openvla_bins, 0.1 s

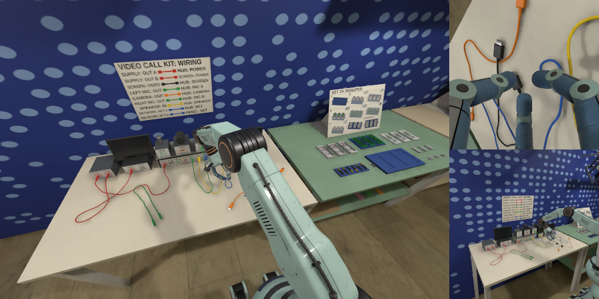R 13 139 779, 46 83 31, -44 -9 89, 20, tips 0 -18 147, 16 9 147, -16 9 147. Base. Head -14 44. Camera 731, 0 -72 -69

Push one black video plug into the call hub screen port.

141 127 134 125 142 148 36 128 128 128 128 128 128 128 128 128 128 128 128 128 128
